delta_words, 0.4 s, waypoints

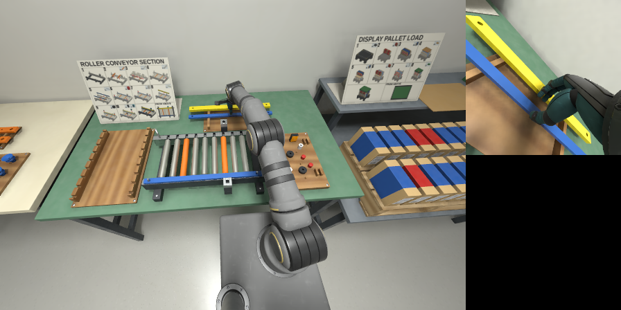R -11 598 698, 0 100 0, -8 0 100, 31, tips 13 17 104, 20 61 105, 6 61 105. Base. Camera 1466, 0 82 57, 100 0 0

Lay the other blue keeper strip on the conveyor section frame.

R right 1 down 25 near 1 tipaway 0t500500500i500500500m500500500 B500500500
